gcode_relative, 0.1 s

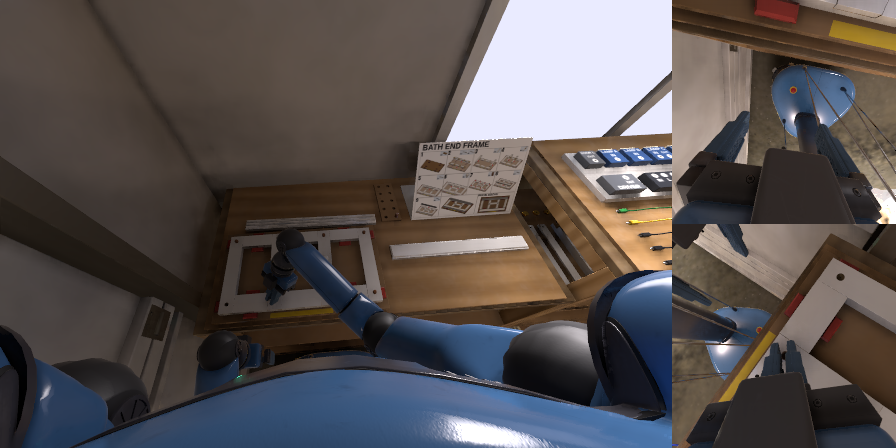R 339 176 877, -38 37 -85, 70 71 0, 10. L 174 220 864, 0 0 -100, 0 -100 0, 94. Base. Head -4 56. Camera 101 -5 1621, 56 -4 -83, -7 -100 0

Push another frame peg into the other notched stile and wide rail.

T1 G91 G1 X0.0 Y0.1 Z-1.9 A0.0 B0.0 C0.0 S0.0
